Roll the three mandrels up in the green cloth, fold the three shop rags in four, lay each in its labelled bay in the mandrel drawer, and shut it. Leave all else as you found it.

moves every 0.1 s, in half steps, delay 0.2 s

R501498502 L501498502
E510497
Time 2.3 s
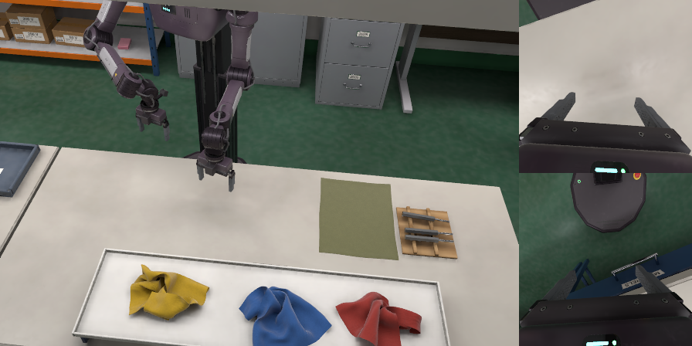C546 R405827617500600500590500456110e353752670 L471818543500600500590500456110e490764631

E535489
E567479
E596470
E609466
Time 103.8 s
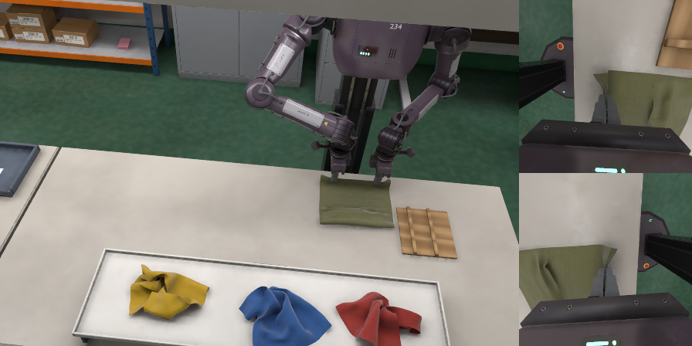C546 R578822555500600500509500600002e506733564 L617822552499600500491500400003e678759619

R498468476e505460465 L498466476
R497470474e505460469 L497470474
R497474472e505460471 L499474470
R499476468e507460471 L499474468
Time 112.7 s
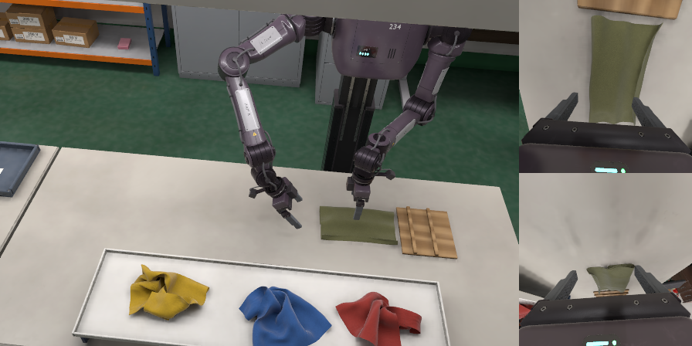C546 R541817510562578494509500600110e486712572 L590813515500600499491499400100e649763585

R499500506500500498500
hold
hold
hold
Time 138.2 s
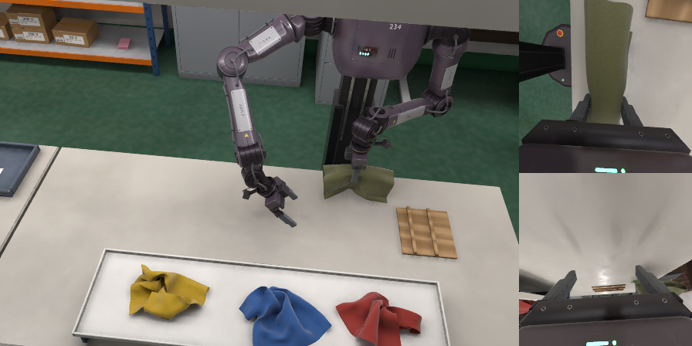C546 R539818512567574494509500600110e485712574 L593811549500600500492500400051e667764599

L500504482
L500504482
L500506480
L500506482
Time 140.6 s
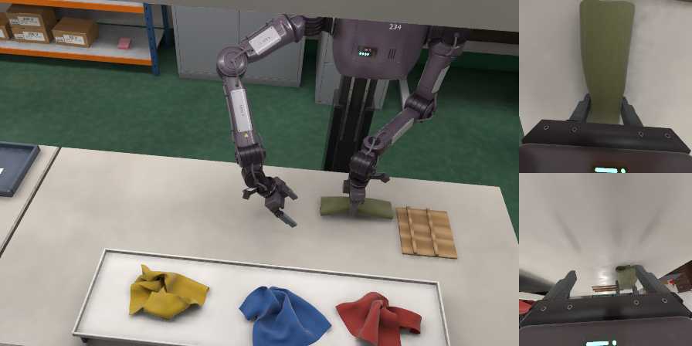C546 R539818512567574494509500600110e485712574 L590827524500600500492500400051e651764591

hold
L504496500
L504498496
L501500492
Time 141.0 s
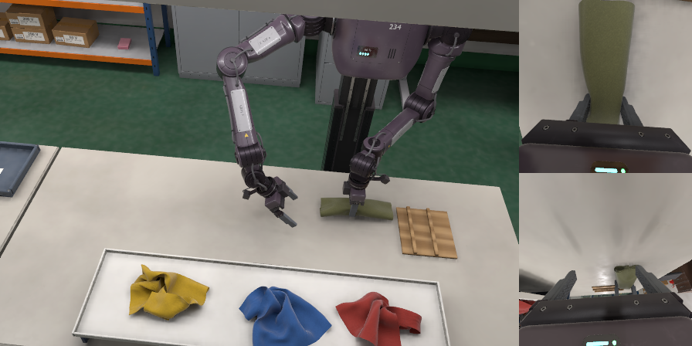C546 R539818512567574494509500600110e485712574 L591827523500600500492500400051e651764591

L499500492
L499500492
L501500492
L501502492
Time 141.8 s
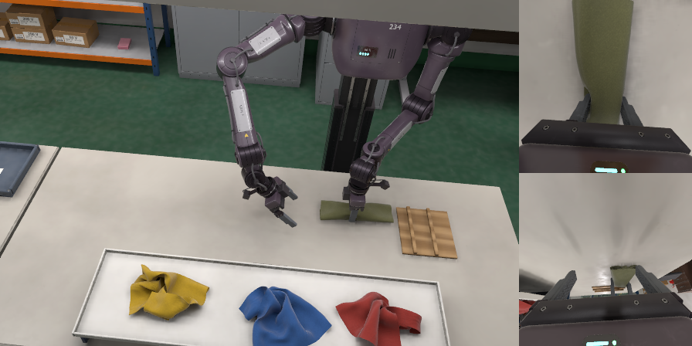C546 R539818512567574494509500600110e485712574 L590830519500600500492500400051e648763588

hold
hold
L502500502498500500515
L502500502498500500504
L502498504500500502510
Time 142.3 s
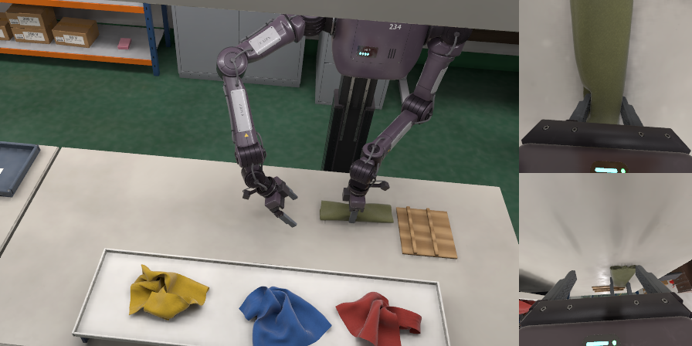C546 R539818512567574494509500600110e485712574 L590830519500600499492499400051e648763588

hold
L502500502500500500500
L502500502
L502498502500500500506
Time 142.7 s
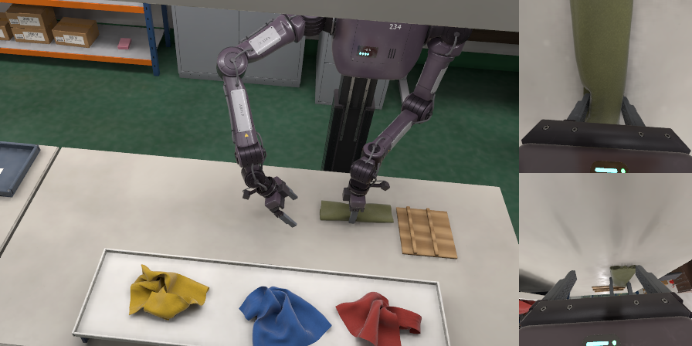C546 R539818512567574494509500600110e485712574 L590830519500600499492499400060e648763589

hold
hold
hold
L502500502500500500506
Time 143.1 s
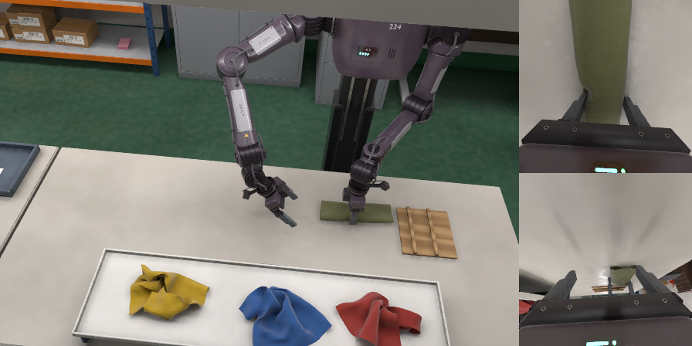C546 R539818512567574494509500600110e485712574 L590830519500600500492500400066e648763588

hold
hold
hold
L500498502498500500506
hold
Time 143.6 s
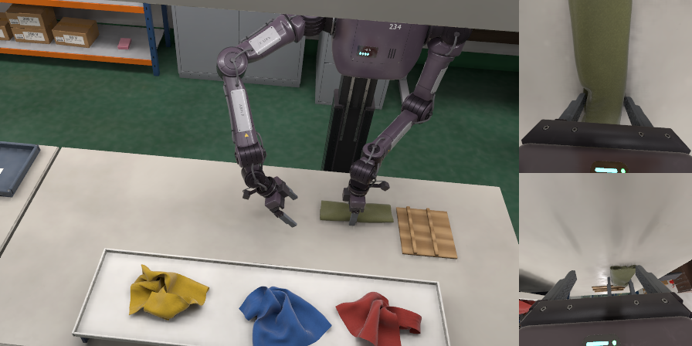C546 R539818512567574494509500600110e485712574 L590830519500600500492500400072e648763588

L502498502
hold
L504496502
L504492502
L502486502
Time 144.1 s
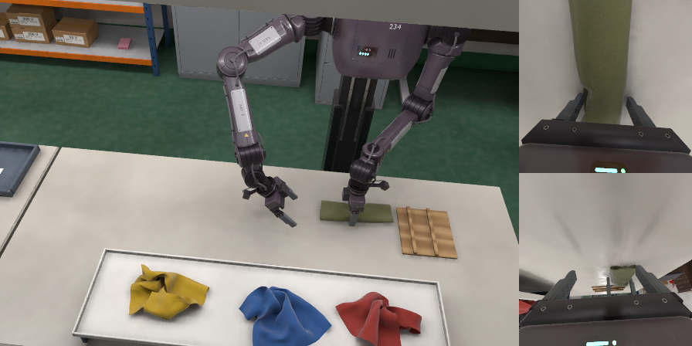C546 R539818512567574494509500600110e485712574 L590830519500600499492499400078e648763588

L502480504
L502476504
L502476502
L502476500
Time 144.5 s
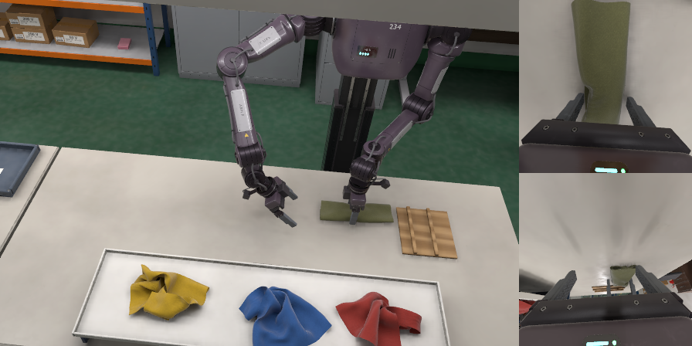C546 R539818512567574494509500600110e485712574 L590826519500600499492499400078e649763589

L502476500
L504478502
L504482502
L502488502
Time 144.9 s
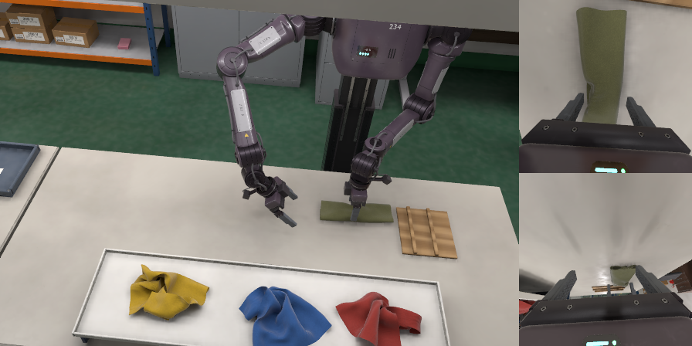C546 R539818512567574494509500600110e485712574 L590821519500600499492499400078e650763588

hold
hold
hold
R506486497496496504496 L510484497498506500495
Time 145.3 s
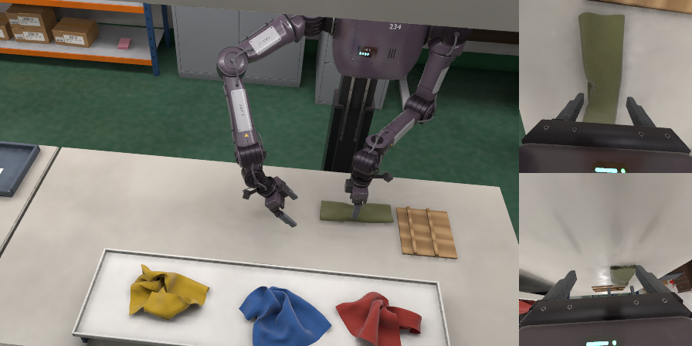C546 R539818512567574494509500600110e485712574 L590820519500600499492499400078e650763588

R509474493491492511487 L521466490494512501487
R513460489486488519500e491466495 L534450481490520499500
R515452486482486526478e491460495 L543440472488526497478
R516446482480484526500 L547434467486526499500
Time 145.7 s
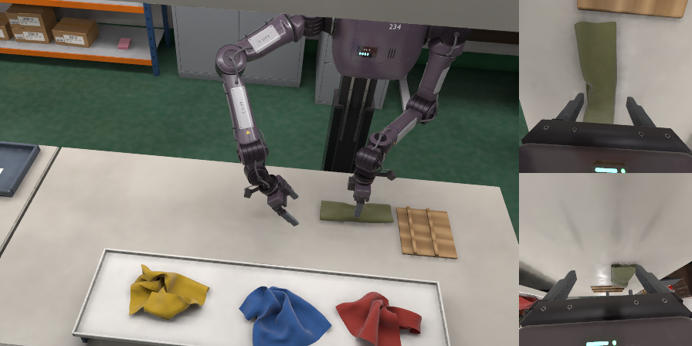C546 R540813511561579493503507600108e484708573 L594814517500600495483495402074e654764588

R516448482480482526485 L545436467486528499491
R512450483480482526500 L541442468488528497500
R512452481480484526492 L534444462487528495500
R514454479480482526500 L526452463487526493500
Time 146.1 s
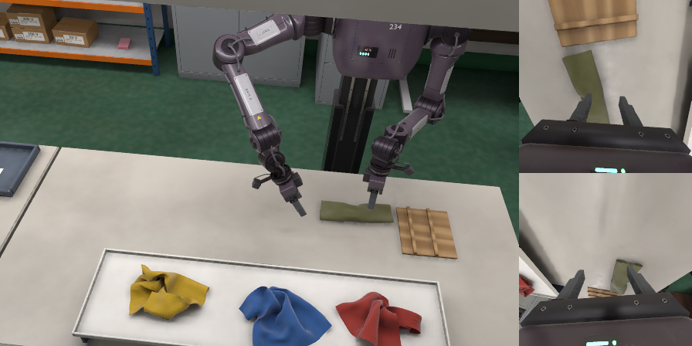C546 R544802506545588487487521597078e482701573 L604800509499599485462485409050e659764588

R518454478480480526497 L519460466489526491500
R518456476482478524500 L517466464491528489500
R518458474486476521500 L514466460489528489503
R517464470486474521500 L512466463489526489500
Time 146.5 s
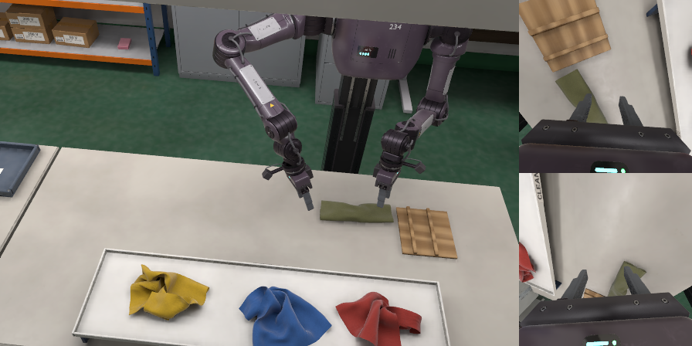C546 R546792501530593479468530590067e484696569 L608790500501597476443481420050e660763583

R519466470486474521495e528474461 L512466463489526489500e500496484
R519466470486474521500 L512468463489528491500e503490472
R519464470486474521497 L512468463491528491503
R519466470486474521500 L512468463491526489495
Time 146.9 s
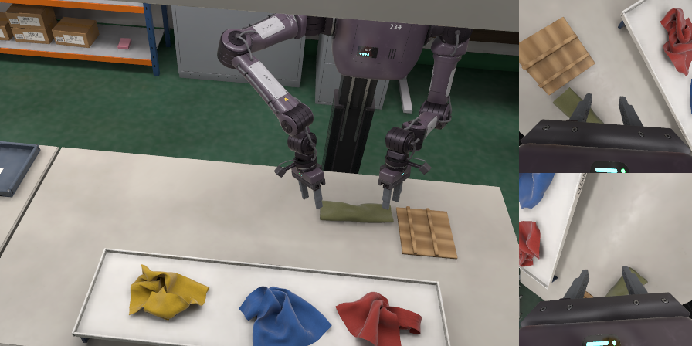C546 R550784494519595474446532578062e489690562 L610783492503595468426481436053e661762577

R521466468486474521500 L510468463489526489500
R521466466486474521500 L512470463489528489500
R519468468486474521495 L512468461489528489500
R519466468486474521500 L510466461489526491500
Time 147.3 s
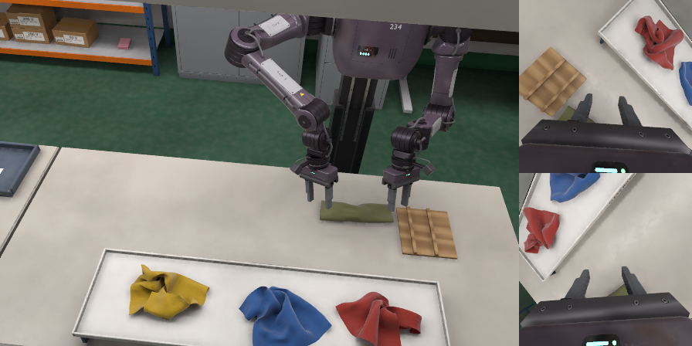C546 R554776485509594466424528559054e495685556 L613776482503591459411484457048e661760572

R521466468486474521500 L510466461489526491500
R521466466486474521500 L510468461489528489500
R521466468486474521495 L510466461489528489503
R519466468486472521500 L508466461489526491500
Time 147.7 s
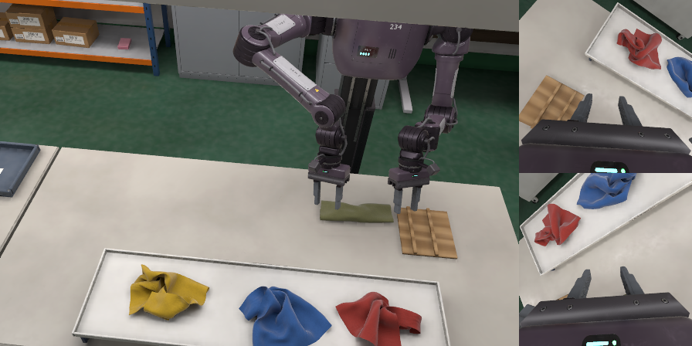C546 R559769477501591457410520539049e502681550 L615769472501587451403489478048e660758567

R519466468486474521497 L508464461489526491500
R521464468484474522500 L508466463489528489497
R521464468486474521500e535474484 L508468463491526489500
R516472474490480517500 L507472471491520493500
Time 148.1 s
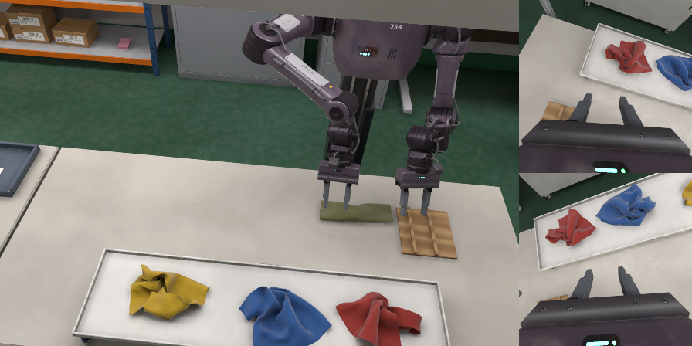C546 R562763471497586449403509521046e508676547 L616762464498584446400495497051e659755563

R512478483491486511500 L504480481493516495500
R505488493495492507500 L503488492
R500494500498498502503
hold
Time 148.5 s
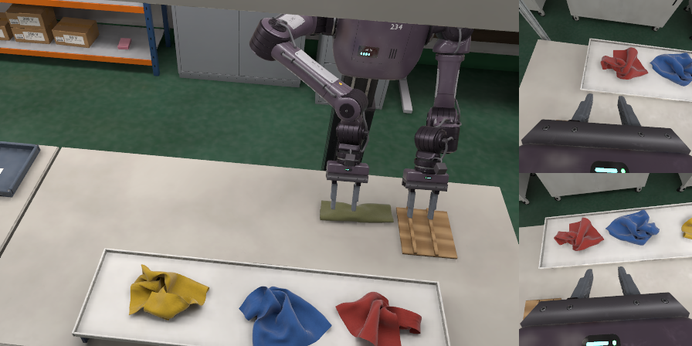C546 R565758466495582443400500509046e512672546 L617758459495582442400500509046e658754560

hold
hold
R502498504500500500496
hold
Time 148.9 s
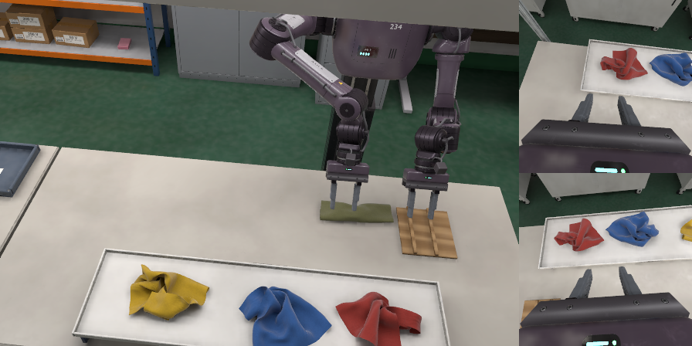C546 R565758466495582443400500509049e512672546 L617758459495582442400500508046e658754560

hold
R500498502500500500506
hold
hold
hold
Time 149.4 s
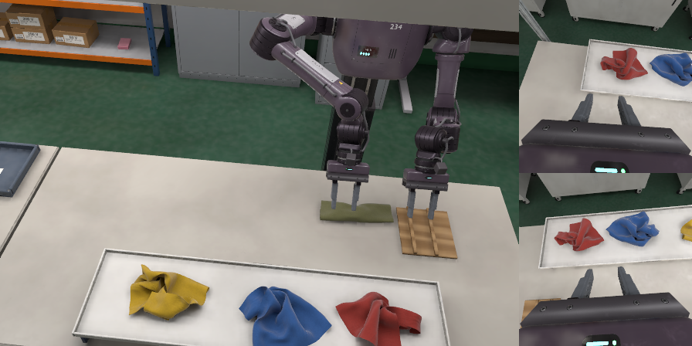C546 R565758466495582443400500509045e512672546 L617758459495582442400500508046e658754560

hold
R498500504
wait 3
B502499500
B510498500
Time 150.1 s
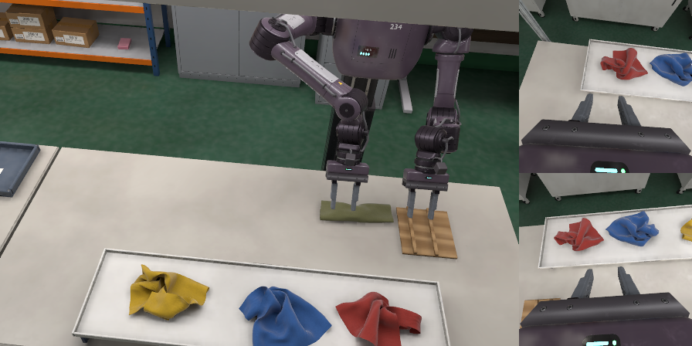C546 R565758466495582443400500509045e512672546 L617758459495582442400500508046e658754560

B520497500
B529495500
B535494500
B538494500
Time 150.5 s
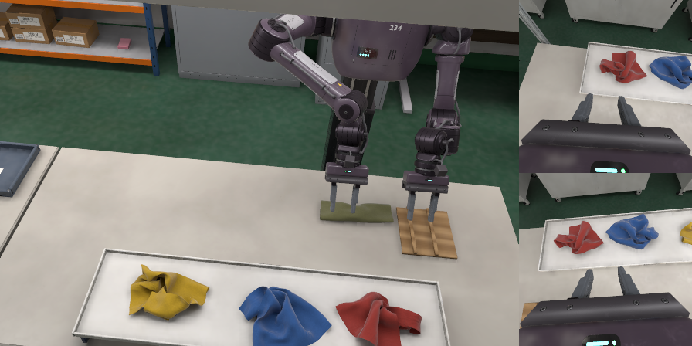C546 R563758459495582443400500509045e510673538 L615758452495581442400500508046e656753552

B537494500
B533494500
B527495500
B519497500
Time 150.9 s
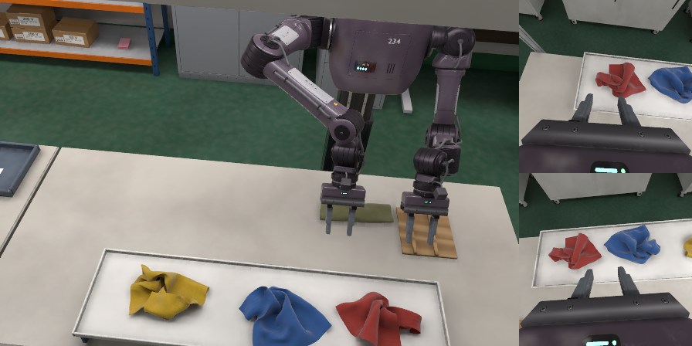C546 R558759442495582444400500509045e505672522 L611759435495582443400500508046e652754537

B508499500
hold
hold
hold
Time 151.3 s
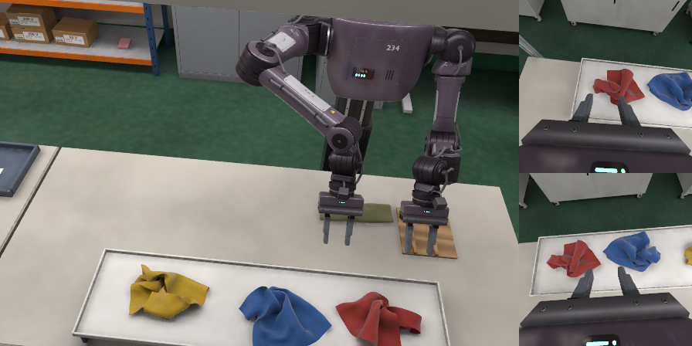C546 R557758438495582443400500509045e504672518 L610758431495582442400500508046e651754532

hold
hold
hold
hold
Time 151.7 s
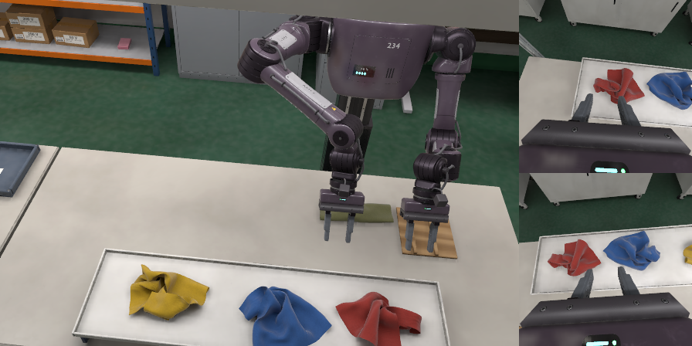C546 R557758438495582443400500509045e504673518 L610758431495582442400500508046e651754532

hold
hold
R500504504e504510498 L500504502e499502494
R500518502e504522498 L500518500e499514494
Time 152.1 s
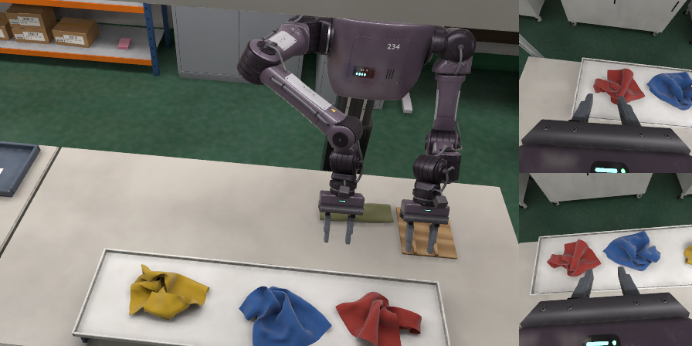C546 R557758438495582443400500509045e504672518 L610758431495582442400500508046e651754532

R500534500e504536498 L500532500e499530494
R500544500e504546496 L500542502e502538496
R500550502e504550496 L502552504e508540497
R502544504e504546496 L502546504e506538497
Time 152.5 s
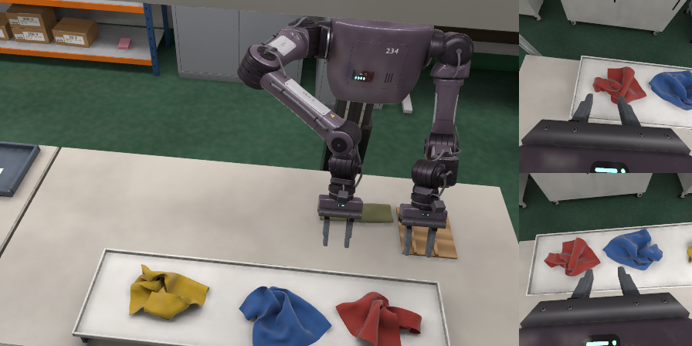C546 R557767438495582443400500509045e504679517 L609767431495582442400500508046e651760532

R502538504e504542498 L500538502e500536496
R500536504e504542498 L500534502e497536494
R500538502e504544498 L500538502e499538494
R500538502e504544498 L500538502e500538496
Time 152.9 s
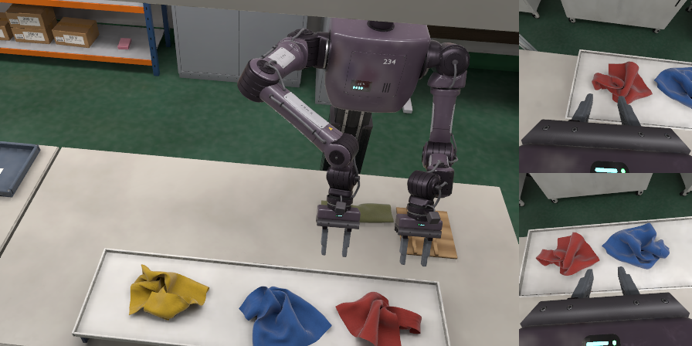C546 R557777438495582443400500509045e504689517 L610776431495582442400500508046e652769532

R500538502e504542498 L500538502e500538496
R500538502e504544498 L502538504e500538496
R500532502e504540498 L502532504e497536494
R500520504e502532500 L500520502e493530493
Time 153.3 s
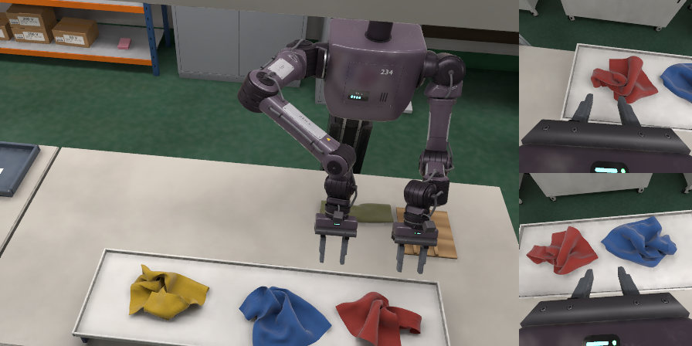C546 R557785438495582443400500509045e504698517 L610785431495582442400500508046e652778532

Le493514493
hold
R500498502
hold
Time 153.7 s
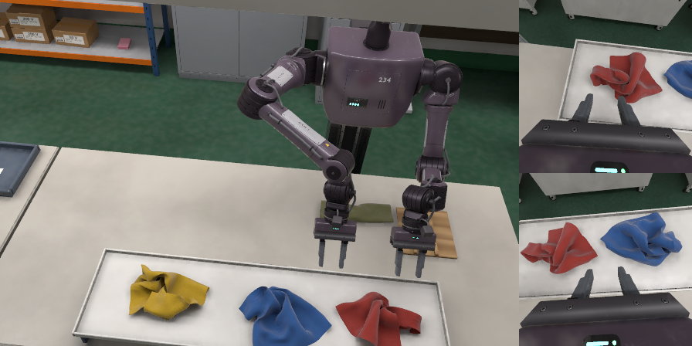C546 R557787438495582443400500509045e504701518 L610786431495582442400500508046e650782532

hold
R503504494 L497504490498500500503
R509508485500502500503 L494506477498502500497
R514510477502504500500 L490508461496504500500
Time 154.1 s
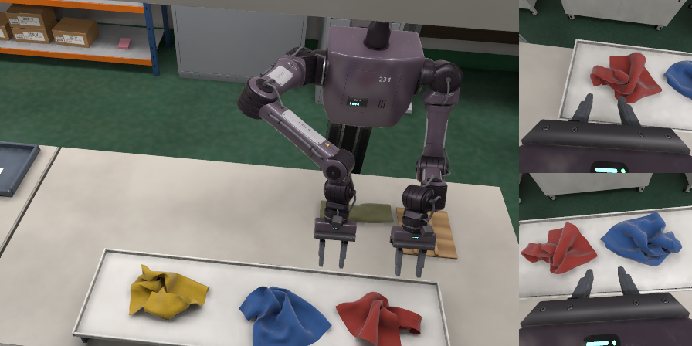C546 R557788437495582443400500509045e505702517 L609787429495581442400500509046e651782531

R517512472502504500500 L487510449494504501493
R519514472502504500500 L486510443494502501500
R519512470500506500503 L484510443494502501495
R519512472500506500495 L482510443494504501500
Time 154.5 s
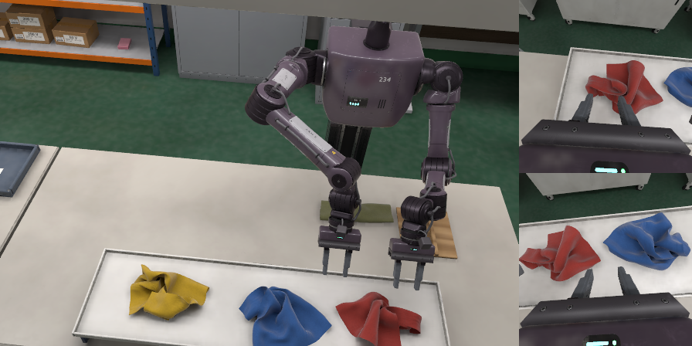C546 R561790431493583445401500512048e511704513 L606790419493580440401500511042e653777524

R520512474502504500494 L480510444494504503500
R520516474502504500500 L480508444494504503500
R516518476500504500504 L480510444494504501497
R512518483 L481514446492504501500
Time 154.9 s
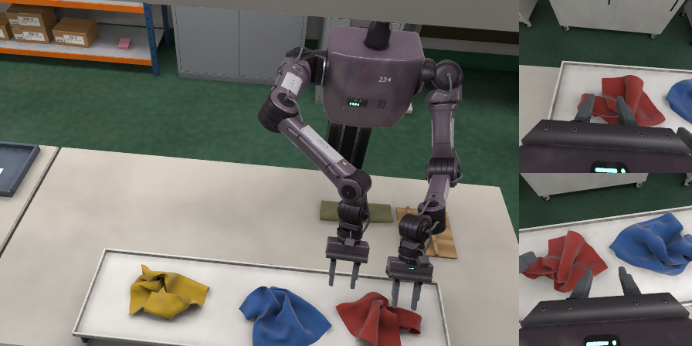C546 R565795423491584446401500516042e520708510 L602793404491577437401500514037e652769515

R507518489500502500500 L483518453492504501500
R505518491 L489520467e476474482
R503520494 L494524480
R502520496 L497528488
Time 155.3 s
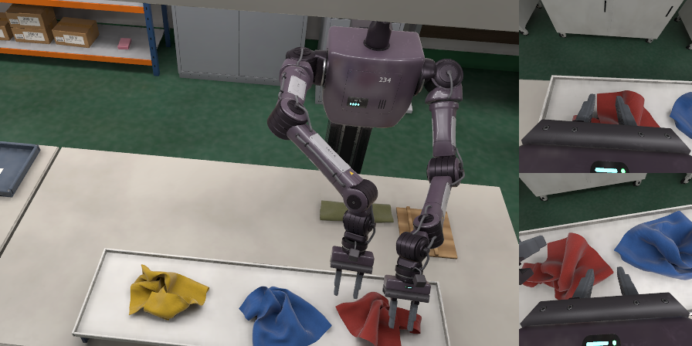C546 R567799420490584447402500518042e526712508 L599797395490575434401500516037e649762510

R502522498 L497530492
R504522498 L497530494
R502520498 L499532494
R500516498 L500526496
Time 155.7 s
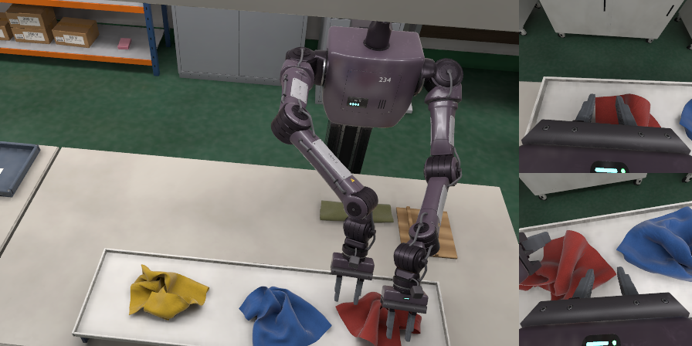C546 R568804419490584447402500518042e528715508 L598805391489575434401500516037e646760509

R500510498 L500516500
R500504502
R500500504 L500500504
hold
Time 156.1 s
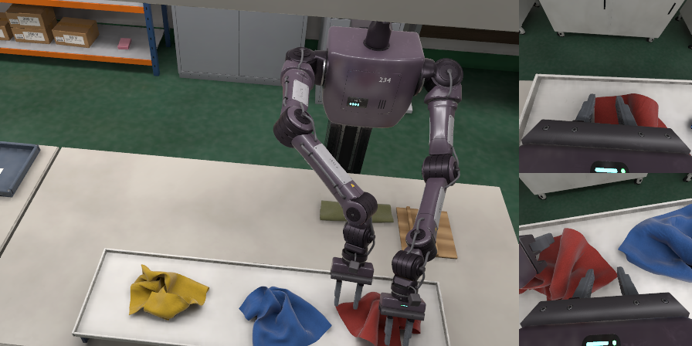C546 R568807418490584447402500518042e529717507 L598808390489574434401500516037e645759508

hold
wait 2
L499496506
hold
hold
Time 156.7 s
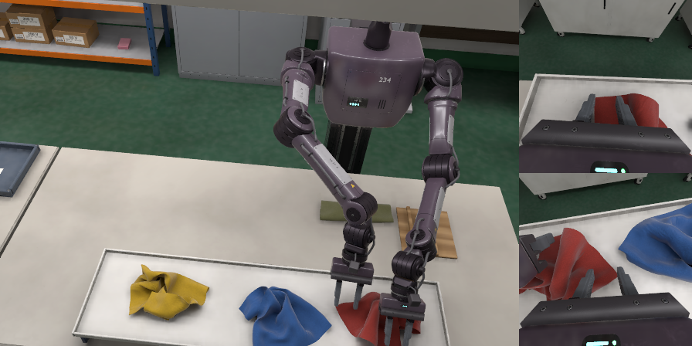C546 R568807418490584447402500518042e529717507 L598809391489574434401500516037e644759508

hold
R500502502 L500500504
R500506502 L501502506
R500510504 L501506506
R498514504 L503508506
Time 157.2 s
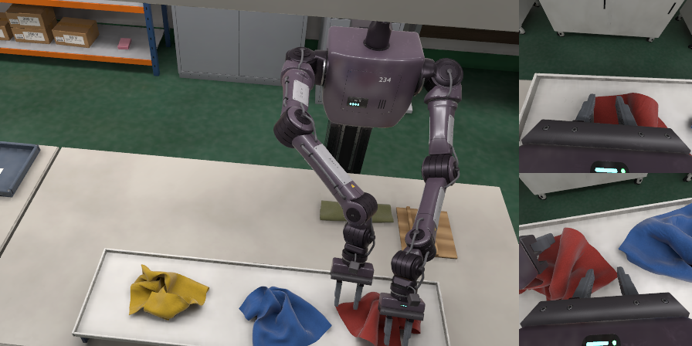C546 R568808418490584447402500518042e530718507 L598809391489574434401500516037e644759508

R500516504 L501508506
R500514504 L500510504
R500514504 L500510504
R500514502 L501506506
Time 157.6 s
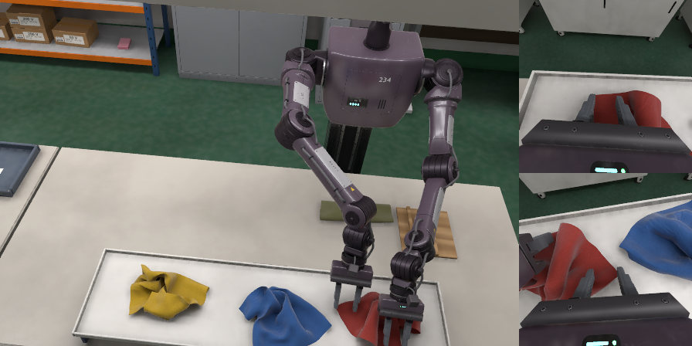C546 R568811418490584447402500518042e531720507 L598812391489574434401500516037e644759508

R500510504 L501506506
R500506504 L501506506
R500506504
hold
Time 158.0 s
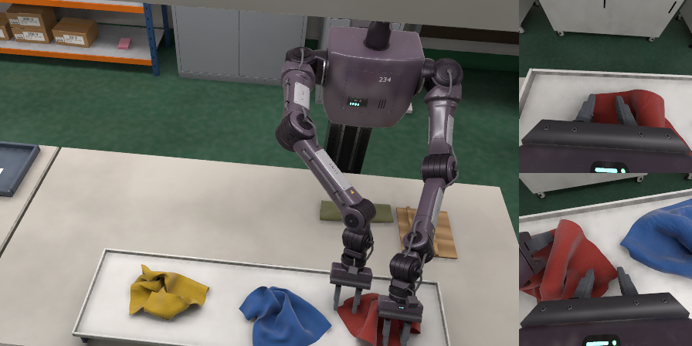C546 R568813418490584446402500518042e531722507 L598813391489574434401500516037e644759508

hold
R500506504500500500495 L502506504502500500495
hold
R500504504
L500504504
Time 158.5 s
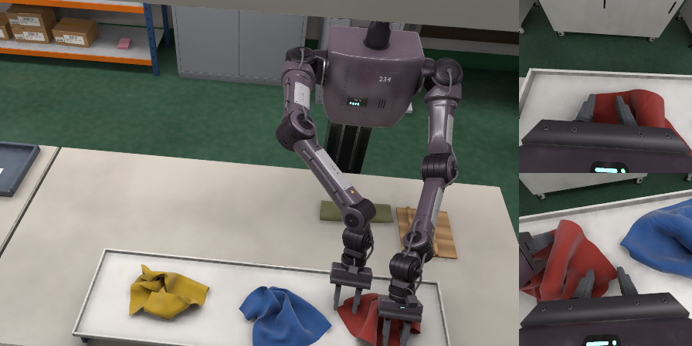C546 R568813418490583446402500518040e531722507 L598813391489574434401500516037e644759508

hold
hold
R500504504502500498495 L500504504502500500496
R502504504
R504504504502498500495 L499502506500500500495
